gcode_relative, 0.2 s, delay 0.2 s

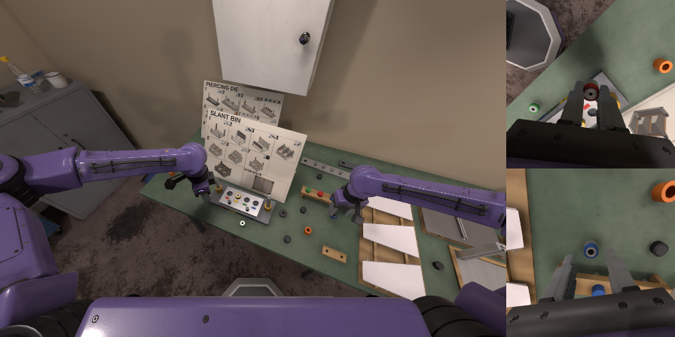R 398 -324 59, 0 0 -100, 4 100 0, 44. L 444 177 103, 0 1 -100, 96 28 0, 22. Base. Head 0 52. Camera 125 0 672, 62 0 -79, 0 -100 0

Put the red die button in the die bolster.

T2 G91 G1 X16.9 Y-18.5 Z-19.7 A-0.2 B0.2 C-2.0 S0.0
